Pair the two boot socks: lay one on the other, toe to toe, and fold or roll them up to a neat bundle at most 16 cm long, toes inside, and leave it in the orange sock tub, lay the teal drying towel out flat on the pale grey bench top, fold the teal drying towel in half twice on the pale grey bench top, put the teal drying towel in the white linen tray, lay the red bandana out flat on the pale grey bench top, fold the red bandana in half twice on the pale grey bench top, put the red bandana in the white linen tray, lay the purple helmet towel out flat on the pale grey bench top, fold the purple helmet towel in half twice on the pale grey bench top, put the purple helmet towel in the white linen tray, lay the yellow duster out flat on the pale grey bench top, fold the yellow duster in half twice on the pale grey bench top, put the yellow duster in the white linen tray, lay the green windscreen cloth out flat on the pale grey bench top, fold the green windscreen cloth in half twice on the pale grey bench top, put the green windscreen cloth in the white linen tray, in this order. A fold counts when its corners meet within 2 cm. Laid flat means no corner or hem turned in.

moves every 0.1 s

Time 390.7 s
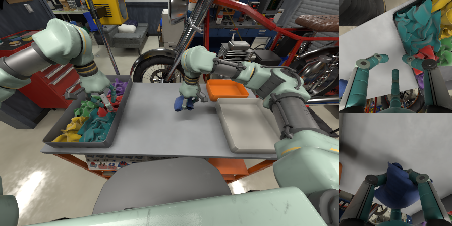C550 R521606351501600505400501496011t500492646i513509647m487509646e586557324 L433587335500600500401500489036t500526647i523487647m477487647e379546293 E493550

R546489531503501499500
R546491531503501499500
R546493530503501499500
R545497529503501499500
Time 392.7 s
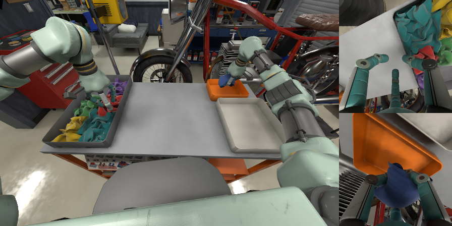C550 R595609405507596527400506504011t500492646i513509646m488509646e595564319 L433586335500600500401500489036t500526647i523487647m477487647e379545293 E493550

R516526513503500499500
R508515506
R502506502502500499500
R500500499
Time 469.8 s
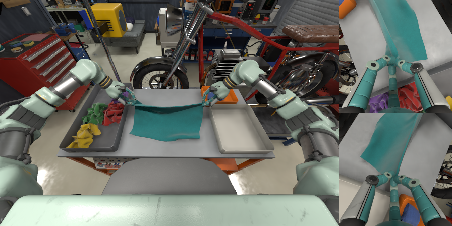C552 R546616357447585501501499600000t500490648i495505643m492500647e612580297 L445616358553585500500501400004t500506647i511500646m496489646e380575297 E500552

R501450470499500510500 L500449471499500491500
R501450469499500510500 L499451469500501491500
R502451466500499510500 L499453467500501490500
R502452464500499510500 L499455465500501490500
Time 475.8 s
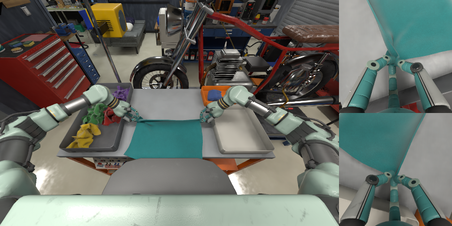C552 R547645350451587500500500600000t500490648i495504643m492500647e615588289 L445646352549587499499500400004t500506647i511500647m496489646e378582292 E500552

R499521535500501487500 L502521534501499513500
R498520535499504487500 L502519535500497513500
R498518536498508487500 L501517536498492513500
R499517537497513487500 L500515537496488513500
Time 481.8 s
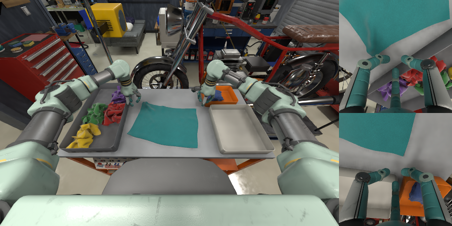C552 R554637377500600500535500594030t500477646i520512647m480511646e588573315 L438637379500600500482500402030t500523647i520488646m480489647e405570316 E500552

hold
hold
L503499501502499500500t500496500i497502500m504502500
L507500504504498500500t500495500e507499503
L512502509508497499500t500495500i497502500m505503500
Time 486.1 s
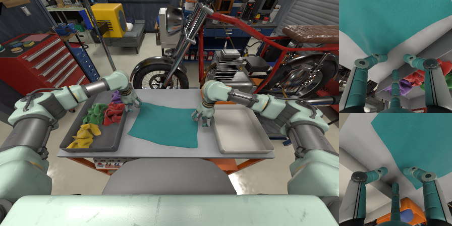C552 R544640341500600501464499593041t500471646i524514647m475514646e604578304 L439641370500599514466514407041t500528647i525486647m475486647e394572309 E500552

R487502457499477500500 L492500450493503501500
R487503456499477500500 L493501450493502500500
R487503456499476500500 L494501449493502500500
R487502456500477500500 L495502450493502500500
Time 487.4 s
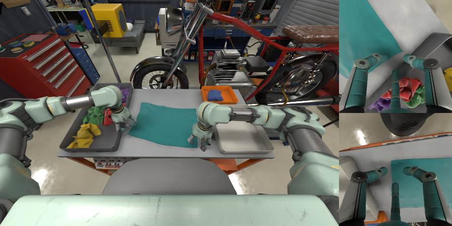C552 R536643314500600500422500562041t500471646i524514647m475514646e604583302 L435643338500600500461500408041t500528647i525486647m475486647e379571297 E500552

hold
hold
L501498500
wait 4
R500505498500502500500t500497500i503502500m498502500
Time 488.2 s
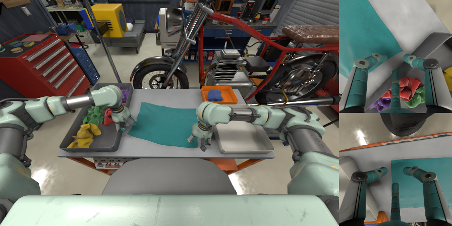C552 R536643314500600500422500562041t500471646i524514647m475514646e604583302 L435643338500600500461500408041t500528647i525486647m475486647e379571297 E500552

R501512497500505500500
R501522496500509500500m498501500
R501529496500511500500
R502533497500512500500
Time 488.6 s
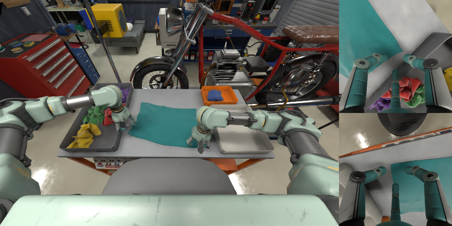C552 R536650313500600500428500569047t500468646i527516647m473516647e604587301 L435643338500600500461500408041t500528647i525486647m475486647e379571298 E500552

R502533498500510500500e498526487
R502528499500507500500
R501521499
R501512499
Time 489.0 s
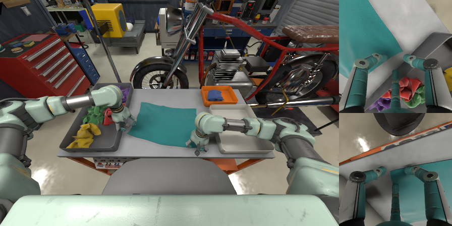C552 R536659313500600500433500575047t500468646i527516647m473516647e604594297 L435643338500600500461500408041t500528647i525486647m475486647e379570298 E500552

hold
hold
hold
Rt500504500i496497500m504498500
hold
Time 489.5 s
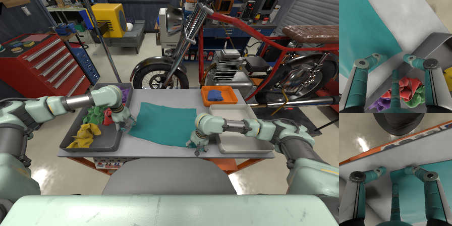C552 R536660313500600500434500575046t500469646i527516647m473515646e604595296 L435643338500600500461500408041t500528647i525486647m475486647e379570298 E500552

Rt500504500i496497500m504498500
Rt500504500i496498500m504498500
Rt500504500i496498500m504498500
Rt500504500i496498500m504498500
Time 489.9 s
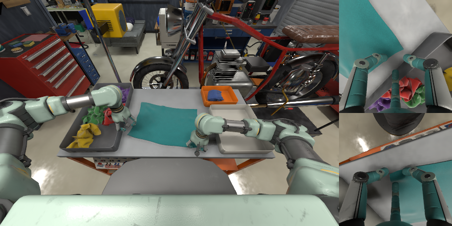C552 R536660313500600500434500575036t500474646i523513646m477513646e604595296 L435643338500600500461500408041t500528647i525486647m475486647e379570298 E500552

Rt500504500i496498500m504498500
Rt500504500i496498500m504498500
Rt500504500i496498500
Rt500504500i496498500m504498500
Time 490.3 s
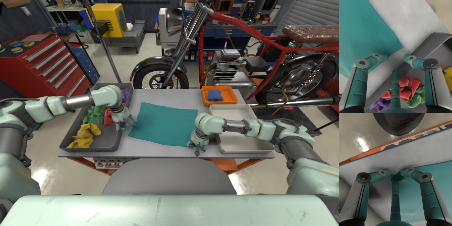C552 R536660313500600500434500575026t500479646i518511646m482511646e604595296 L435643338500600500461500408041t500528647i525486647m475486647e379570298 E500552

Rt500504500i496498500
Rt500504500i496498500m503498500
Rt500504500i497498500m503498500
Rt500504500i497497500m503498500
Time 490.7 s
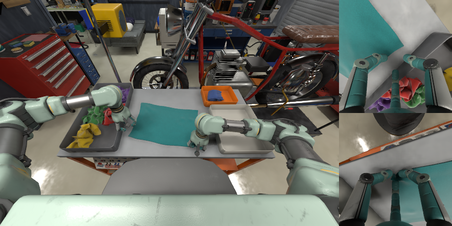C552 R536660313500600500434500575017t500484646i514508646m485509646e604595296 L435643338500600500461500408041t500528647i525486647m475486647e379570298 E500552

Rt500505500i497497500m504498500
Rt500505500i496498500m504498500
Rt500505500i496498500m504498500
Rt500505500i496498500m505497500
Rt500506499i495497499m501499499
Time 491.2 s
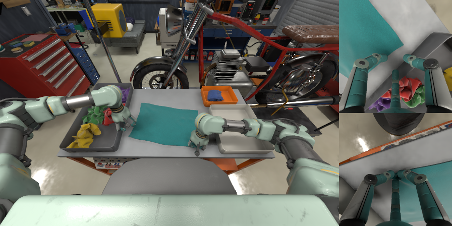C552 R536660313500600500434500575011t500489648i511507648m487508648e604594297 L435643338500600500461500408041t500528647i525486647m475486647e379570298 E500552

Rt500501499i494496499
Rt500508496i491494495m510494495
Rt500520488i477486483m525485484
Rt500530479i466480469m536479470
R501501498t500532477i464479465m538478466
hold
Rm535478467
R501499498
R501497498
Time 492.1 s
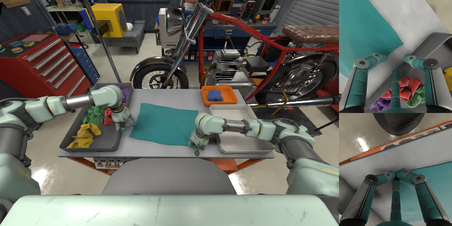C552 R536660313500600500434500575006t500491647i509506646m490508646e604595296 L435643338500600500461500408041t500528647i525486647m475486647e379570298 E500552

R504496497
R508495495
R512496494
R515496493
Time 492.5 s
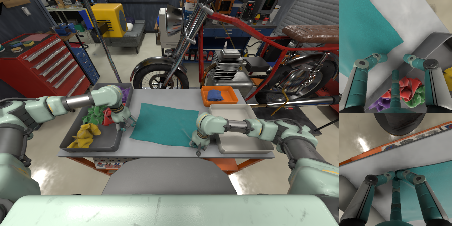C552 R538659312500600500434500575006t500491647i509506646m491508646e606593295 L435643338500600500461500408041t500528647i525486647m475486647e379570297 E500552

R516498494
R516498494
R515499494
R512499495
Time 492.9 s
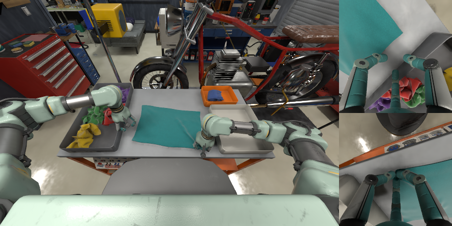C552 R543658310500600500434500575006t500491647i509506646m491508646e610592292 L435643338500600500461500408041t500528647i525486647m475486647e379570298 E500552

R508499496
R504499498
hold
hold
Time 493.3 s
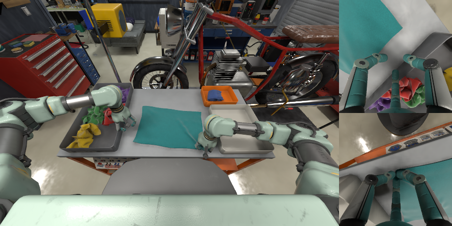C552 R545659310500600500434500575006t500491647i509506646m491508646e612592291 L435643338500600500461500408041t500528647i525486647m475486647e379570298 E500552

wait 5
L504499495500503500500t500503500i502499500m497498500
L507500490500508500500
L512502484500513500500i502499500
L514505480500517500500
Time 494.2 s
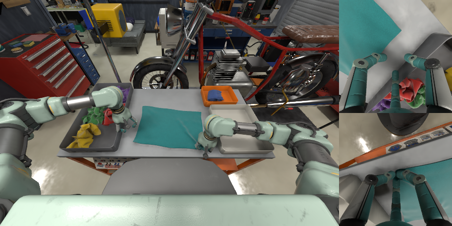C552 R545659310500600500434500575006t500491647i509506646m491508646e612592291 L437643336500600500455500411046t500531647i527485647m473484647e379571298 E500552

R501499499 L515507479500519500500
L514510479500520500500
L513513480500521500500
L512515482500521500500
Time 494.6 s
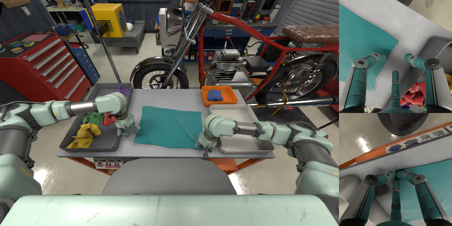C552 R545659310500600500434500575006t500491647i509506646m491508646e612592291 L442646330500600500437500422047t500531647i527484647m473484647e380574298 E500552

L511518482500521500500
R500499499 L509521483500520500500
L507524486500517500500
L504526490500514500500
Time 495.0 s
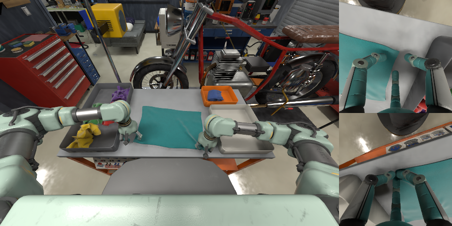C552 R545659310500600500434500575006t500491647i509506646m491508646e612592291 L445653324500600500421500439047t500531647i527484647m473484647e382579297 E500552

L502524494500509500500
L501519496
L500511498
L500505498
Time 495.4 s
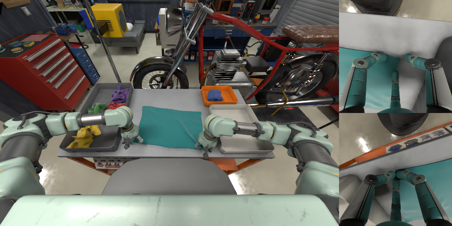C552 R545659310500600500434500575006t500491647i509506646m491508646e612592291 L446660323500600500416500445047t500531647i527484647m473484647e383584296 E500552

hold
hold
Lt500495500i496502500m504502500
Lt500494500
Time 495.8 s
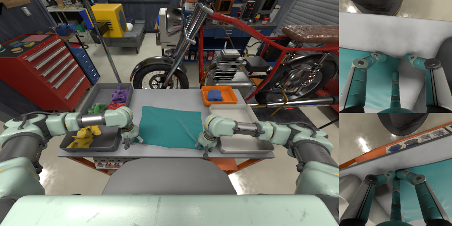C552 R545659310500600500434500575006t500491647i509506646m491508646e612592291 L446660323500600500416500445046t500531647i527485647m473484647e383584296 E500552

Lt500494500i496502500m504502500
Lt500494500i496502500m504502500
Lt500494500i496502500m504502500
Lt500494500i496502500
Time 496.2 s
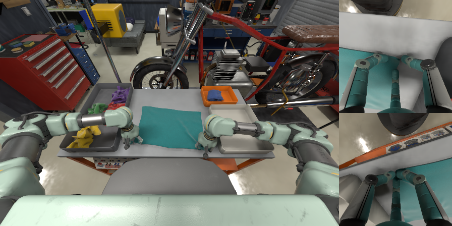C552 R545659310500600500434500575006t500491647i509506646m491508646e612592291 L446660323500600500416500445034t500522647i523487647m478487646e383584296 E500552

Lt500494500i496503500m503502501
Lt500494500i496503500m503502501
Lt500494500i496503500m504502500
Lt500494500i495503500m504503500
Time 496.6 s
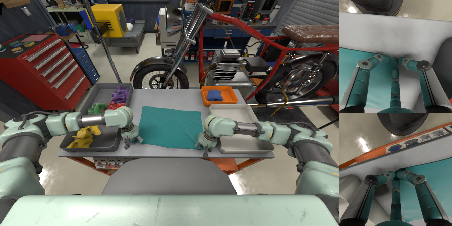C552 R545659310500600500434500575006t500491647i509506646m491508646e612592291 L446660323500600500416500445024t500515647i520488647m481489647e383584296 E500552

Lt500494500i495503500m504503500
Lt500494499i495503499m504502500
Lt500494499i499501499m505503500
Lt500494499
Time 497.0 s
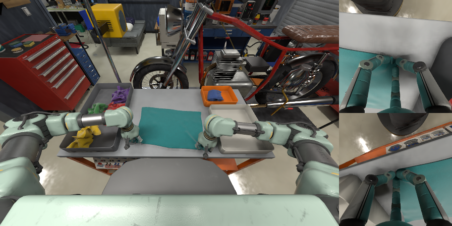C552 R545659310500600500434500575006t500491647i509506646m491508646e612592291 L446660323501600500416500445017t500509647i518489647m484491647e383584296 E500552

Lt500495500m505503500
Lt500495500m505503500
R500499499 Lt500495500i500501500m505503500
Lt500495500m505503500
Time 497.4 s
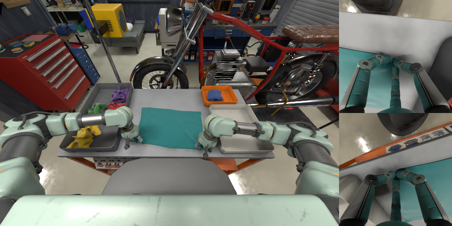C552 R545659310500600500434500575006t500491647i509506646m491508646e612592291 L446660323500600500416500445010t500503647i520488647m489493647e383584296 E500552

Li499501500m506503500
Lt500492495i489507495m511506494
Lt500484489i478513488m521512485
Lt500479485i471517482m527516478
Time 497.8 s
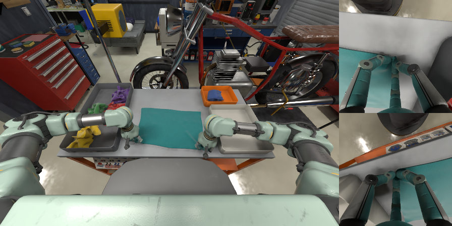C552 R545659310500600500434500575006t500491647i509506646m491508646e612592291 L446660323500600500416500445003t500499645i515491645m493495646e383584296 E500552

hold
Li477514485m524516480
R499499499 Li478514485
R498499499
R497499499
R496499499 L499499499
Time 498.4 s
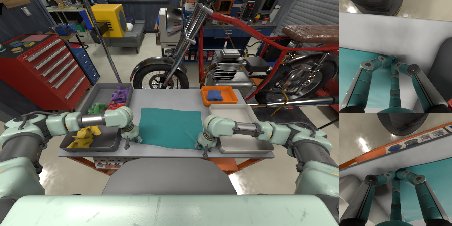C552 R545659310500600500434500575006t500491647i509506646m491508646e611592291 L446660323500600500416500445002t500498645i513491645m494495646e383584296 E500552

R496499499
R496499499 L499498499
R496499499
R496499499 L499497499
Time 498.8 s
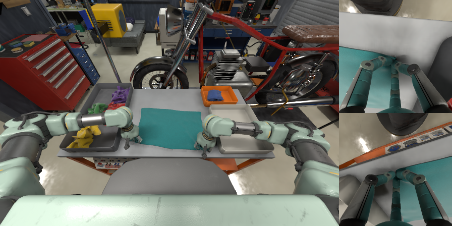C552 R544659310500600500434500575005t500491647i509506646m491508646e610592292 L446660323500600500416500445002t500498645i513491645m494495646e383584296 E500552

hold
R498499499
hold
hold
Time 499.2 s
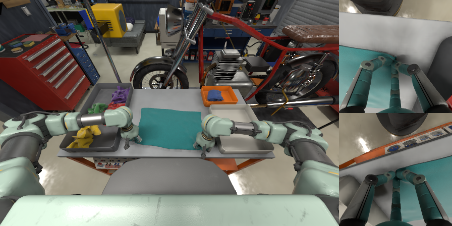C552 R543659310500600500434500575005t500491647i509506646m491508646e610592292 L445660323500600500416500445002t500497645i513491645m494495646e383584296 E500552

hold
R501492499500502500500 L500491499500498500500
R502485500500504500500 L500484498500496500500
R503479500500505500500 L500477498501494500500
R503477500500506500500 L500476498500494500500
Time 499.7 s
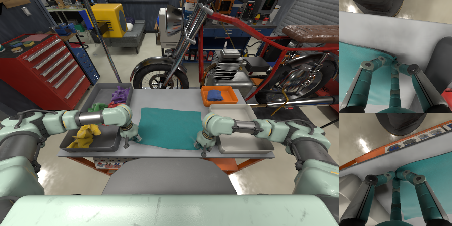C552 R543655310500600500436500577005t500491647i509506646m491508646e610590293 L445656323500600500418500442002t500497645i513491645m494495646e382581296 E500552

R503477500500506500500 L500475498500494500500
R503478501500506500500 L500477497500494500500
R502484501 L500483497
hold
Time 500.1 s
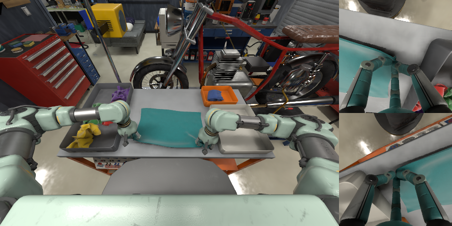C552 R544649311500600500441500581005t500491647i509505646m491508646e612585295 L445649323500600501422500437002t500497645i513491645m494495646e381577297 E500552

R501496500500501500500
hold
hold
hold
R500496498500501500500 L501495496500498500500
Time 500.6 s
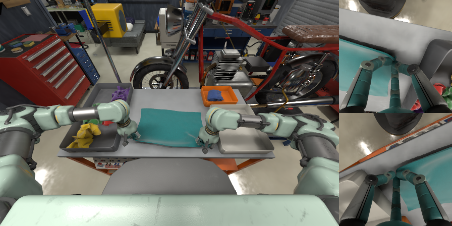C552 R544648311500600500442500581005t500491647i509505646m491508646e612585295 L445649322500600500423500437002t500497645i513491645m494495646e381576297 E500552

R501492497 L501491492500496500500
R502487495500502500500 L502486487500493500500
R503483494500503500500 L502483483500491500500
R503481493500504500500 L503481480500489500500
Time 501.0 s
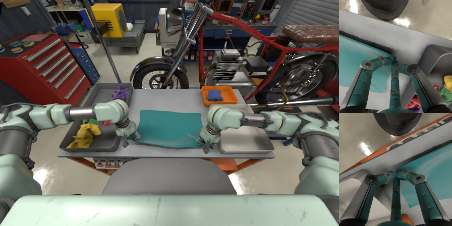C552 R545644310500600500444500583005t500491647i509505646m491508646e613582295 L446645319500600501428500431002t500497645i513491645m494495646e380574297 E500552

R503481493500504500500 L503480479500489500500
R502481492500504500500 L503480479500488500500
R502481492500504500500 L503480479500488500500
R502480491500505500500 L502480479499486500500
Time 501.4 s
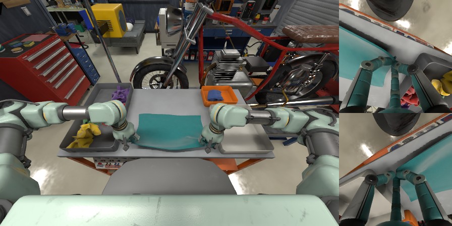C552 R546639308499600500448500585005t500491647i510505646m491508646e614578296 L447638312500600501438501422002t500497645i513491645m494495646e379570298 E500552

R502481491500506500500e503490502 L502481480499485500500
R502484491500506500500 L501484483499486500500
R501488492500505500500 L501488486500488500500
R501492495 L501492491
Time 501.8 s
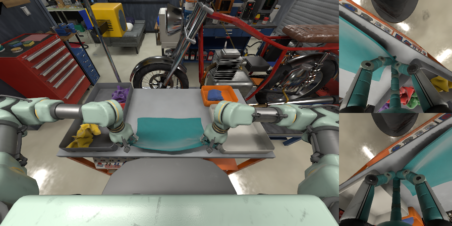C552 R546633306499600500452500588005t500491647i510505646m491508646e615574296 L447633307500600500449500414002t500497645i513491645m494495646e378566298 E500552

hold
Ri464480466 L500497498
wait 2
L500499499
R500498499
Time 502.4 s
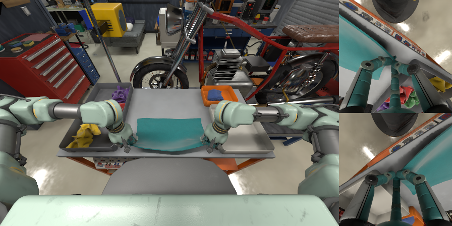C552 R546633305499600500453500588005t500491647i510505646m491508646e616573296 L447632307500600500452500412002t500497645i513491645m494495646e378565298 E500552

R501497504500503500500 L500497504500497500500
R501495510500507500500 L500495509500493500500
R503493518500512500500 L500492518500488500500
R504491525500515500500 L499491524500485500500
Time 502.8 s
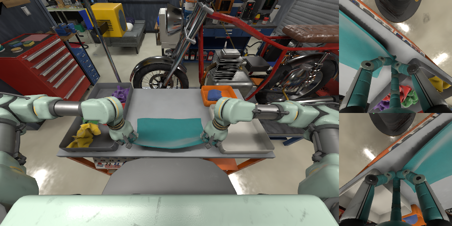C552 R547631309499600500461500592005t500491647i510505646m492508646e616572297 L447631310500600500459500409002t500497645i513491645m494495646e378564299 E500552

R504491529500518499500 L499491529500482500500
R504492531500519499500 L498493532500481500500
R502495532500520500500 L498496532500481500500
R502498532501519500500 L498498533501481500500
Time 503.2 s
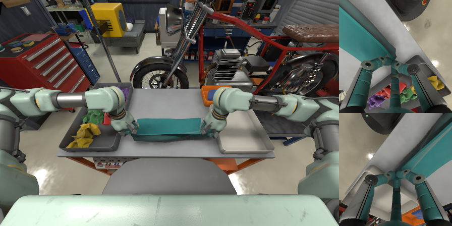C552 R548629319500600499481501598005t500491647i510505646m492508646e615569298 L446629320500600500479500402002t500497644i513491645m494495646e380561300 E500552

R502501533501519500500 L498501531501481500500
R503504532501519500500 L498504531501481500500
R503506532500519500500 L498507530500481500500
R503508531500519500500e490508507 L497509530500481500500
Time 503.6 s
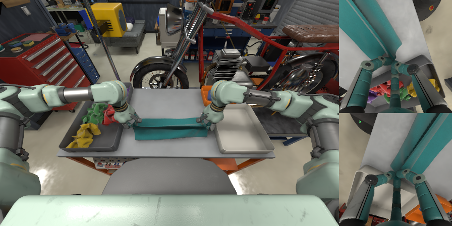C552 R548631329500600500500500600005t500491647i511504646m493509646e613568301 L446631330500600500498500400002t500497644i513491645m494495646e382561302 E500552

R502509531501518500500 L498510529500482500500
R503511530501518500500 L498512529501482500500
R502513529501517500500 L500513528501483500500
R502517527501517500500 L500515527501483500500
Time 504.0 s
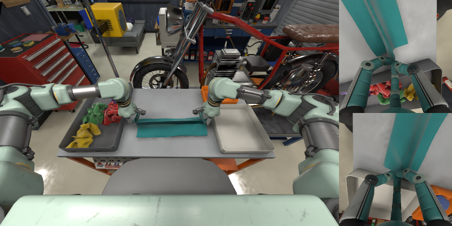C552 R549634339500600500520500598005t500491647i511504646m493509646e609571303 L445635339500600500518500402002t500497645i513491645m494495646e385562305 E500552

R501520525501516500500 L500518526500485500500
R500521523501515500500 L500521524500486500500
R500522522500514500500 L499523523500486500500
R500524522500514499500 L499524522501486501500
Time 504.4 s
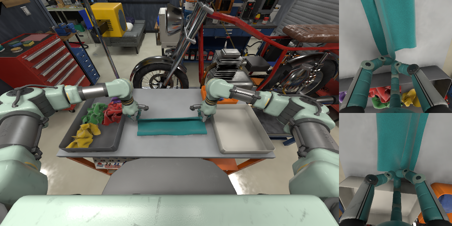C552 R549642348500600500538501593005t500491647i511503646m494509646e605575305 L445642349500600499537499407002t500497645i513491645m494495646e390566308 E500552

R500524521500514499500 L499525521501486500500
R500524520501513499500 L499526520501487500500
R501526518501512500500 L499526518501488500500
R500527517501511500500 L499526516501489500500
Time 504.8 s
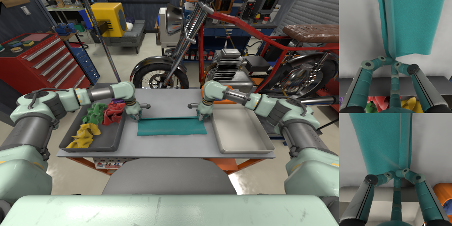C552 R549651355500600499551500586005t500491647i512502646m494509645e600579307 L445651355500600500550500413002t500497645i513491645m494495646e395571310 E500552

R501524514501509500500 L499522513501491500500
R501518510501507500500 L499517509501493500500
R501510506 L499510505
hold
